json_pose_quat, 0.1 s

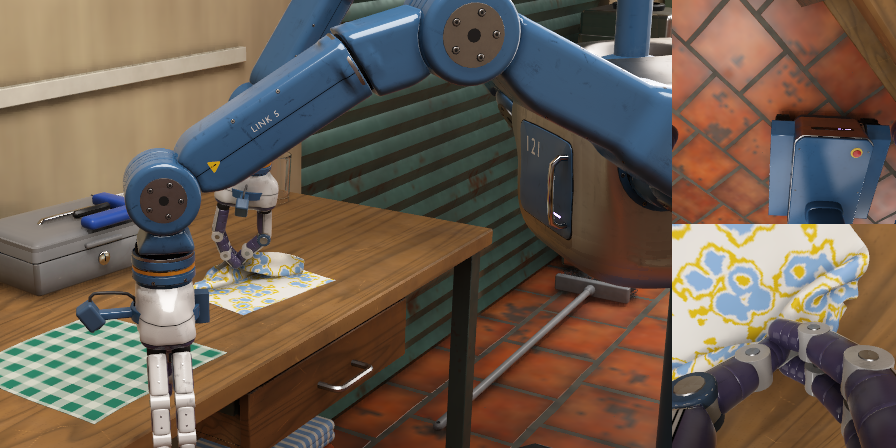R 518 -331 48, 13 -20 -97, 97 -17 16, 0, tips 0 -5 146, 12 -1 146, -12 3 148. L 660 225 70, 0 0 -100, 0 -100 0, 126, tips 0 75 145, 12 -74 147, -12 -74 147. Camera 717 1200 567, -21 -93 -29, -98 22 1
{"right": {"position": [0.518, -0.331, 0.048], "rotation": [0.117, 0.766, 0.632, -0.014], "gripper": 0.000, "thumb": [0.000, -0.005, 0.146], "index": [0.012, -0.001, 0.146], "middle": [-0.012, 0.003, 0.148]}, "left": {"position": [0.660, 0.225, 0.070], "rotation": [0.000, -1.000, 0.000, 0.000], "gripper": 0.126, "thumb": [0.000, 0.075, 0.145], "index": [0.012, -0.074, 0.147], "middle": [-0.012, -0.074, 0.147]}}

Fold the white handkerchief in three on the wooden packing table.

{"right": {"position": [0.521, -0.334, 0.051], "rotation": [0.103, 0.713, 0.693, -0.017], "thumb": [0.000, 0.005, 0.141], "index": [0.012, -0.006, 0.143], "middle": [-0.012, -0.006, 0.144]}, "left": {"rotation": [0.000, -1.000, 0.000, -0.001]}}
